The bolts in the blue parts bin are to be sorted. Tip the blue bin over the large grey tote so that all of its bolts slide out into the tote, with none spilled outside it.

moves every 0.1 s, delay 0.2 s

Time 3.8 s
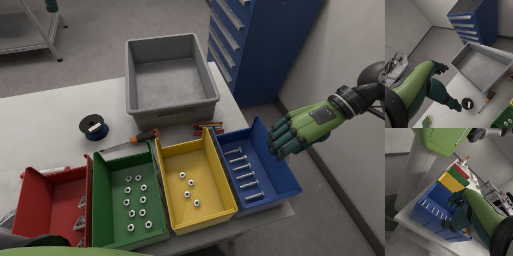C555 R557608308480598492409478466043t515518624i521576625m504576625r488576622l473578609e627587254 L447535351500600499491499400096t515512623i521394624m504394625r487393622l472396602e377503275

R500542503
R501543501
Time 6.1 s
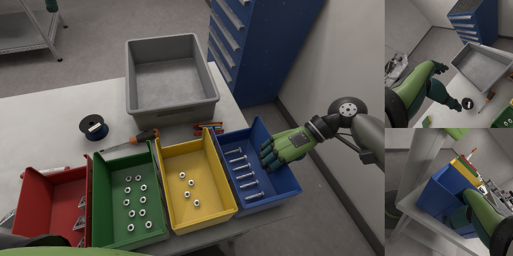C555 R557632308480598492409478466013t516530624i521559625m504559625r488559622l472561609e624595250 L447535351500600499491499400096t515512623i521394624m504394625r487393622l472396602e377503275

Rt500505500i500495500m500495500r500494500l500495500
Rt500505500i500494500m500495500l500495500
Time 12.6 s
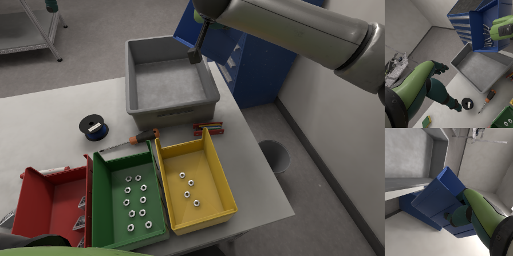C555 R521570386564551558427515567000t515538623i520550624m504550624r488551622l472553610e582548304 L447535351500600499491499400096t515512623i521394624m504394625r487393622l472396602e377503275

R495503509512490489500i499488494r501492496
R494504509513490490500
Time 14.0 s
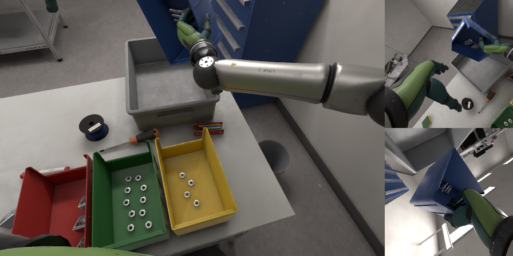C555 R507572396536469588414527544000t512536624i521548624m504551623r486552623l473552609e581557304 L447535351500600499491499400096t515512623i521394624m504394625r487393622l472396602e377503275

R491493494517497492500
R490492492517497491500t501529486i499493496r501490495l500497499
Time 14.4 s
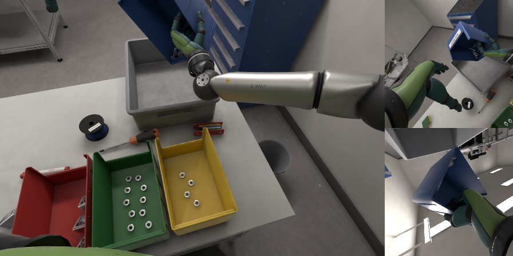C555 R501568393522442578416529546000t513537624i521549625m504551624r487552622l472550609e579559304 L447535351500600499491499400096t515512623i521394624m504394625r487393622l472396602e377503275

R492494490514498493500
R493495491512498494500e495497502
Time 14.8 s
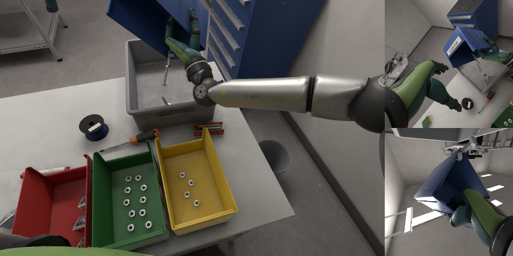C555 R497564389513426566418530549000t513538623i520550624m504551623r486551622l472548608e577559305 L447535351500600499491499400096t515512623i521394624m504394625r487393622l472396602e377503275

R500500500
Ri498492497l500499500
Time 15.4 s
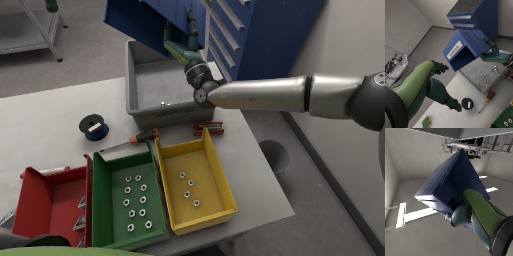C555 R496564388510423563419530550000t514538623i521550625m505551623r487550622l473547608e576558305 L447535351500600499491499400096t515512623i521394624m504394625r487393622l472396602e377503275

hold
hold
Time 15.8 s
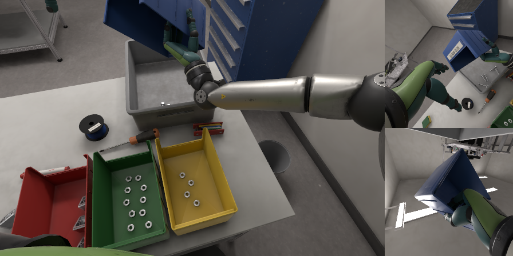C555 R496564387510422562419530550000t514538624i521550625m505551623r487550622l473547608e576558305 L447535351500600499491499400096t515512623i521394624m504394625r487393622l472396602e377503275

R508501504492502510500
R510502505490503513500t503529487r503491495
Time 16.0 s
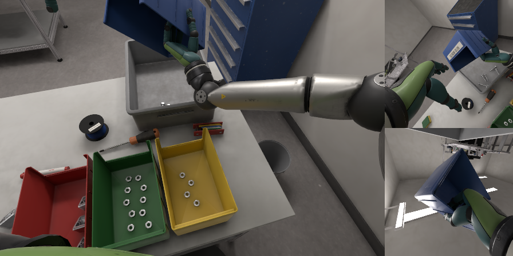C555 R497564388512424564418529550000t514538624i521550625m505551623r487550622l473547608e577559305 L447535351500600499491499400096t515512623i521394624m504394625r487393622l472396602e377503275

R511502506489503514500
R512501507489503514500
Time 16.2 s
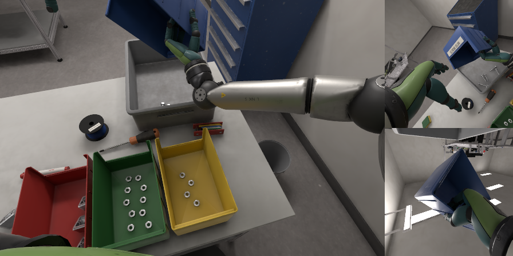C555 R499565389520431570417526549000t514537624i521550625m505550623r487550621l473547608e578560305 L447535351500600499491499400096t515512623i521394624m504394625r487393622l472396602e377503275

R512501508488503514500t503529486i499491496r501492495
R512502508488503515500e504500499
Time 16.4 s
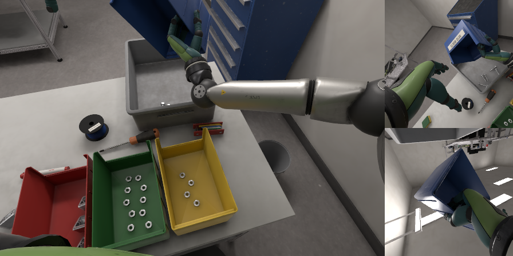C555 R502566391529440575416521549000t514537624i521550625m505550623r489550621l473547608e579562304 L447535351500600499491499400096t515512623i521394624m504394625r487393622l472396602e377503275

R512502507488503515500
R513501505488502514500r501493496
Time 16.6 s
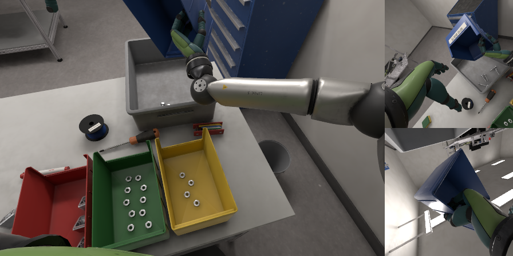C555 R505568393536451580415517549000t514537624i521550625m505550623r488550621l473547608e580562304 L447535351500600499491499400096t515512623i521394624m504394625r487393622l472396602e377503275

R514501503488502513500
R515499498487501513500
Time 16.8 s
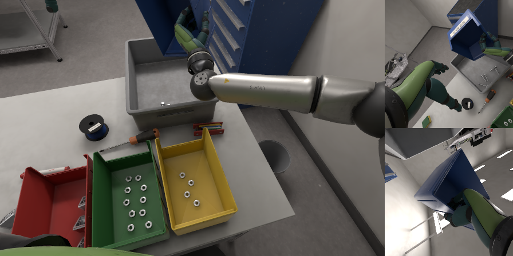C555 R508569394542464583414513549000t514537624i521550625m505550623r488550621l473547608e581562303 L447535351500600499491499400096t515512623i521394624m504394625r487393622l472396602e377503275

R515498491486498511500
R518498485485496509500
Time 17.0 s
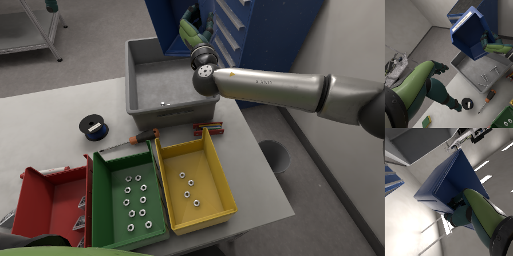C555 R512569394546477586413510549000t514537624i521550625m505550623r488550621l473547608e584562302 L447535351500600499491499400096t515512623i521394624m504394625r487393622l472396602e377503275

R520498480484494508500t504529486m500491494r501494496e534481487
R519496475484493506500e536477484
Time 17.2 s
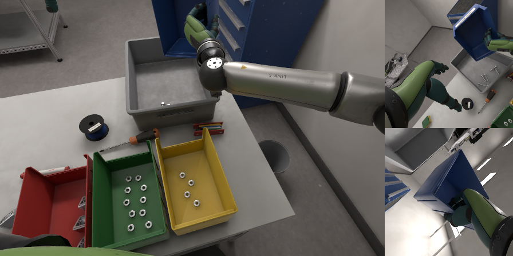C555 R516570390543494590411510544000t514537624i521550625m505550623r488550621l473548608e591559300 L447535351500600499491499400096t515512623i521394624m504394625r487393622l472396602e377503275

R518495472485492505500
R519495470485490505500
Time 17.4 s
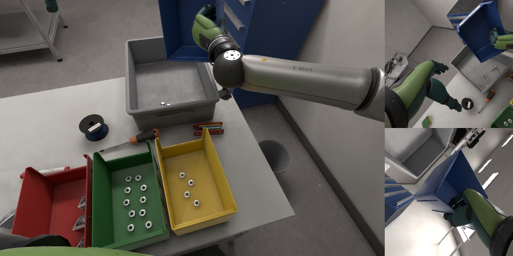C555 R519570386540503592409511539000t514537624i521550625m506550623r489550620l473548608e598554297 L447535351500600499491499400096t515512623i521394624m504394625r487393622l472396602e377503275

R519495470484490504500t504529486m499490494r500495497
R518494469484490504500
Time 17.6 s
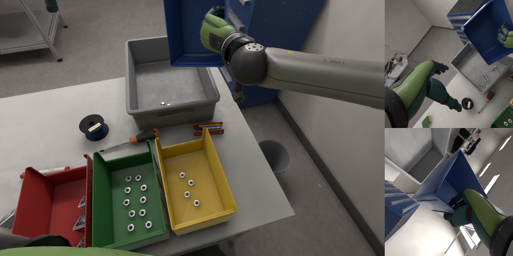C555 R524570377531518593405513529000t515538624i521550625m506550623r489550620l473548608e607549291 L447535351500600499491499400096t515512623i521394624m504394625r487393622l472396602e377503275

R515496469484491504500
R516497470484491504500t504529486m497489494r500496498l501498499
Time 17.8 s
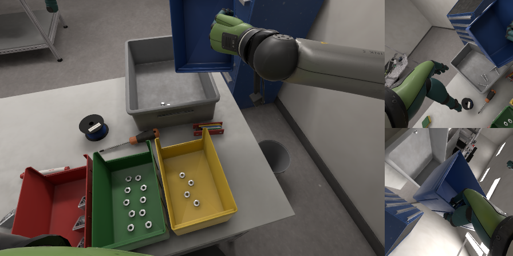C555 R527569370523531592403514520000t515538624i521550625m508550623r488550620l473548608e614543285 L447535351500600499491499400096t515512623i521394624m504394625r487393622l472396602e377503275

R518498470485490504500
R519498470485490505500
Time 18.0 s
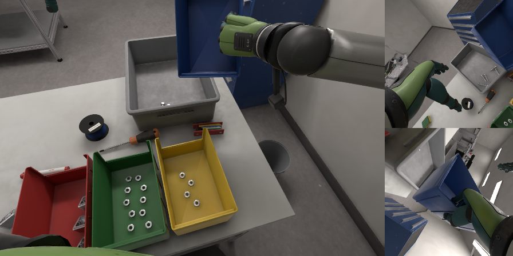C555 R530569363516542589401513511000t515538624i521550625m507550623r488550620l473549608e619537279 L447535351500600499491499400096t515512623i521394624m504394625r487393622l472396602e377503275

R519499470484491504500m499490494r501496498l502496498
R519499472484491504500e515484471
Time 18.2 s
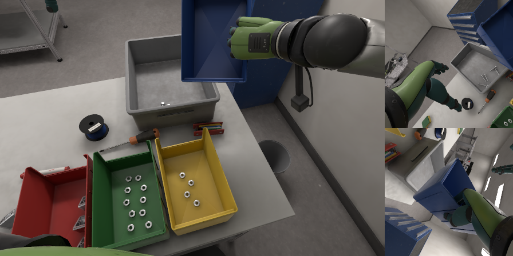C555 R533570358509550586401511504000t515538623i521551625m505550623r487550620l473549609e624531272 L447535351500600499491499400096t515512623i521394624m504394625r487393622l472396602e377503275

R518500472484491505500t504527487i499488494m500491494e516502475
R518502473484490505500e516513479
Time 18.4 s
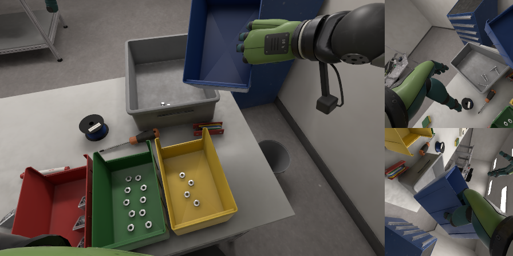C555 R538570349501563578400508495000t516539623i521552625m503550623r488549619l473548608e627527265 L447535351500600499491499400096t515512623i521394624m504394625r487393622l472396602e377503275

R519504474484490504500i499486494m502492495r500498499e514518482
R519505475484490504500
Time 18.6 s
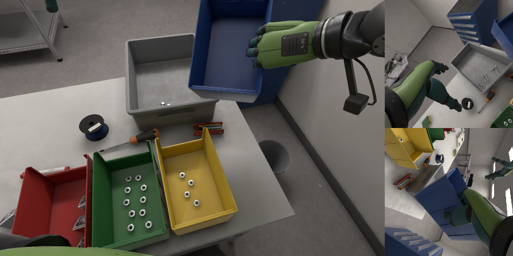C555 R541571343493572569401504486000t516539623i521552625m503550623r488549619l473548608e631530260 L447535351500600499491499400096t515512623i521394624m504394625r487393622l472396602e377503275

R519508474484490504500
R519511473484490504500i498487494m500490494
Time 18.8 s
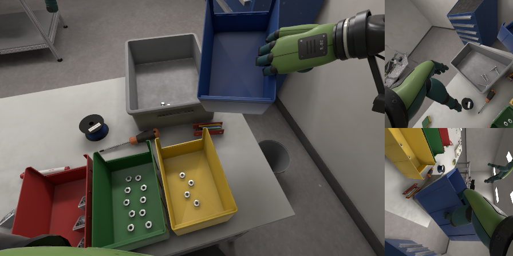C555 R545573336486579559402499479000t517539623i523552625m505550623r488549619l473548608e634534256 L447535351500600499491499400096t515512623i521394624m504394625r487393622l472396602e377503275

R519514472484490504500
R519516473484490504500
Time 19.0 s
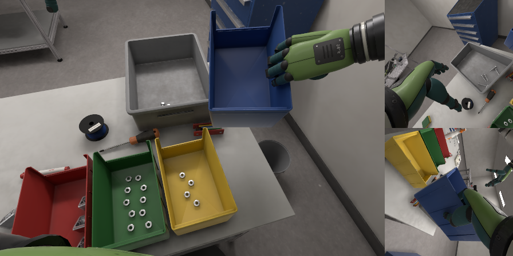C555 R548575331482584551404495473000t517539623i523552625m504550623r488549619l473548608e636537253 L447535351500600499491499400096t515512623i521394624m504394625r487393622l472396602e377503275

R518517473484491504500t501527488i497488495m502493496l502497499e504510491
R517517476485491504500e503507494
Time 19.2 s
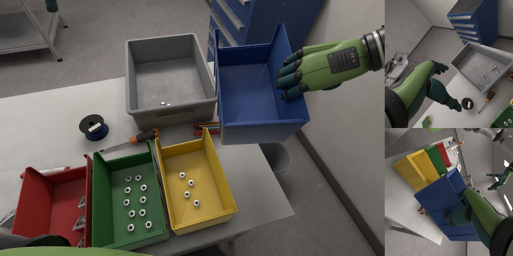C555 R552578324476589539406489467000t517539623i523552625m502549623r488549619l473547608e637541251 L447535351500600499491499400096t515512623i521394624m504394625r487393622l472396602e377503275

R516516479486491504500
R515514481487493503500t501526488i497486494r501499500
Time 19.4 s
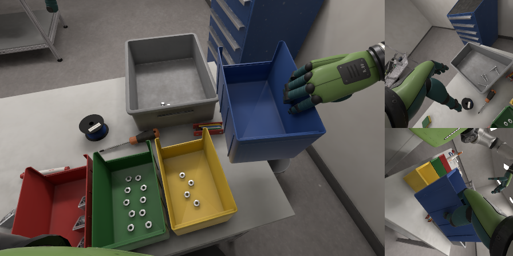C555 R555582318471592527409482462000t517539623i523553626m502550623r488549619l474547608e638542249 L447535351500600499491499400096t515512623i521394624m504394625r487393622l472396602e377503275

R512511483489494502500
R507506490
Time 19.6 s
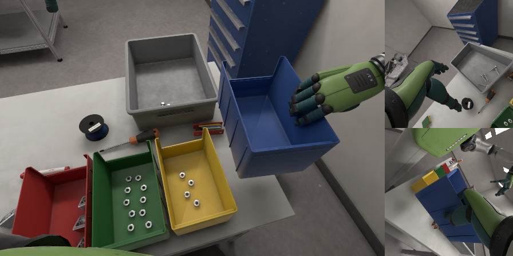C555 R558585313468593517412477459000t517540623i522553626m502550623r488549619l474547608e638544248 L447535351500600499491499400096t515512623i521394624m504394625r487393622l472396602e377503275

R503502497498499501500i498484493m502492495
hold
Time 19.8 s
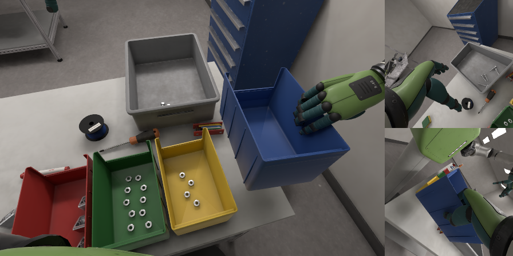C555 R560586310467594511413474458000t517540623i521553626m502550623r488549620l474547608e638545247 L447535351500600499491499400096t515512623i521394624m504394625r487393622l472396602e377503275

hold
hold
